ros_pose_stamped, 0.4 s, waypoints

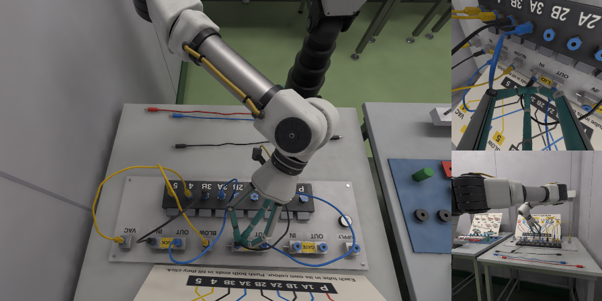R 707 -354 95, 51 -39 -77, 34 91 -23, 0, tips 0 -4 200, 2 4 200, -4 4 199. Base. Camera 762 -381 654, -43 0 -90, 3 100 -1
pose: {position: {x: 0.7071, y: -0.3537, z: 0.0952}, orientation: {x: 0.127, y: 0.931, z: -0.167, w: 0.299}}
gripper: {position: 0.0000}
thumb: {thumb_x: 0.0000, thumb_y: -0.0041, thumb_z: 0.1997}
index: {index_x: 0.0015, index_y: 0.0035, index_z: 0.2004}
middle: {middle_x: -0.0037, middle_y: 0.0037, middle_z: 0.1994}
base: {forward: 0.0000, left: 0.0000, turn_left: 0.000}

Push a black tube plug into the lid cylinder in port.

pose: {position: {x: 0.7062, y: -0.3541, z: 0.0905}, orientation: {x: 0.127, y: 0.931, z: -0.166, w: 0.299}}
gripper: {position: 0.0111}
thumb: {thumb_x: 0.0000, thumb_y: 0.0073, thumb_z: 0.1954}
index: {index_x: -0.0111, index_y: -0.0069, index_z: 0.1938}
middle: {middle_x: 0.0081, middle_y: -0.0048, middle_z: 0.1939}
